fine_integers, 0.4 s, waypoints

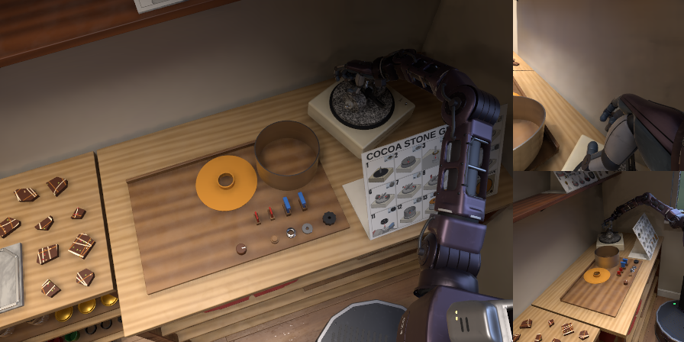R 343 -669 210, 40 23 -88, 79 -57 21, 22, tips 14 15 90, 14 63 91, 5 37 62, -9 34 55, -18 33 50. Base. Camera 332 132 1156, 18 -44 -88, -97 -25 -7
34258,-66933,20986,-26666,-14546,-7533,2232,1378,1522,9034,1355,6339,9129,531,3689,6219,-860,3410,5506,-1779,3251,4992,0,0,0

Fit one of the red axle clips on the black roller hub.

34401,-66880,20948,-26668,-14543,-7520,2263,1382,1504,9036,1356,6355,9134,532,3704,6222,-863,3413,5482,-1750,3252,4998,7466,8682,239
